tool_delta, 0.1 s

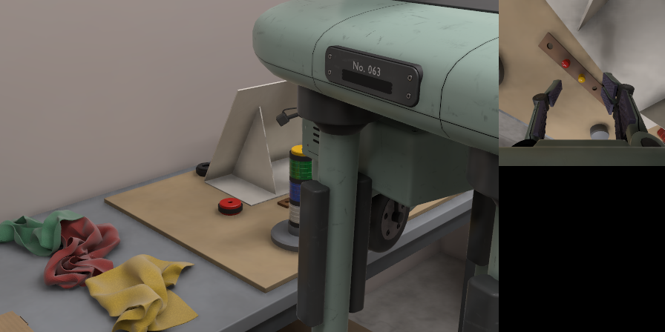R 140 540 1408, 0 100 0, 5 0 100, 68. Base. Camera 613, -1 35 94, 100 2 0

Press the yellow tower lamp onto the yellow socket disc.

R500500501500500500500 B500500500
